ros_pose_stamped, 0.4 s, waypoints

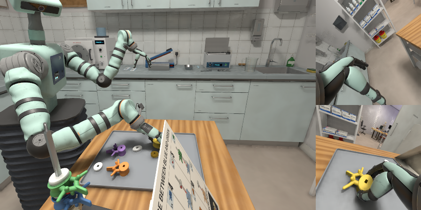R 534 -350 873, 32 25 -91, 63 -77 1, 41, tips 13 11 104, 18 65 105, 3 65 105. L 535 167 1108, 0 0 -100, -100 0 0, 81, tips 13 10 103, 18 -89 104, 3 -90 105. Base. Camera 417 -988 1305, 17 91 -37, 98 -19 -1
right_pose: {position: {x: 0.5336, y: -0.3501, z: 0.8731}, orientation: {x: -0.921, y: -0.330, z: -0.196, w: 0.067}}
right_gripper: {position: 0.0407}
right_thumb: {thumb_x: 0.0129, thumb_y: 0.0115, thumb_z: 0.1043}
right_index: {index_x: 0.0177, index_y: 0.0650, index_z: 0.1052}
right_middle: {middle_x: 0.0032, middle_y: 0.0645, middle_z: 0.1048}
left_pose: {position: {x: 0.5352, y: 0.1666, z: 1.1085}, orientation: {x: -0.707, y: 0.707, z: 0.002, w: 0.000}}
left_gripper: {position: 0.0806}
left_thumb: {thumb_x: 0.0128, thumb_y: 0.0103, thumb_z: 0.1033}
left_index: {index_x: 0.0178, index_y: -0.0890, index_z: 0.1043}
left_middle: {middle_x: 0.0034, middle_y: -0.0895, middle_z: 0.1053}
base: {forward: 0.0000, left: 0.0000, turn_left: 0.000}

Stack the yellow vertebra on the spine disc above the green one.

right_pose: {position: {x: 0.5271, y: -0.3570, z: 0.9424}, orientation: {x: -0.923, y: -0.322, z: -0.201, w: 0.067}}
right_gripper: {position: 0.0258}
right_thumb: {thumb_x: 0.0137, thumb_y: 0.0249, thumb_z: 0.1024}
right_index: {index_x: 0.0172, index_y: 0.0557, index_z: 0.1040}
right_middle: {middle_x: 0.0034, middle_y: 0.0595, middle_z: 0.1038}
left_pose: {position: {x: 0.5353, y: 0.1665, z: 1.1084}, orientation: {x: -0.707, y: 0.707, z: 0.002, w: 0.000}}
base: {forward: 0.0001, left: 0.0001, turn_left: 0.000}
